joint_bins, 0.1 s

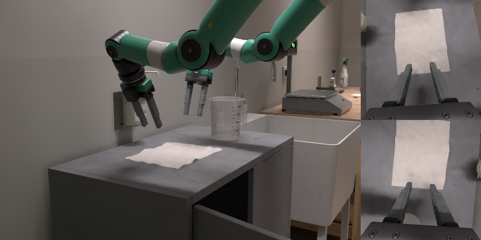R joints 3 34 69 -161 104 -89, 434 -143 117, 0 32 -95, 100 1 0, 40. L joints 0 33 68 -151 100 -84, 429 83 116, 0 -47 -88, -100 -1 1, 40. Torso joints 459. Base. Camera -294 990 325, 56 -81 -17, -83 -56 -1

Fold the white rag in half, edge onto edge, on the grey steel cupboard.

128 128 128 128 128 128 127 128 128 128 128 128 128 127 121 128 128 128
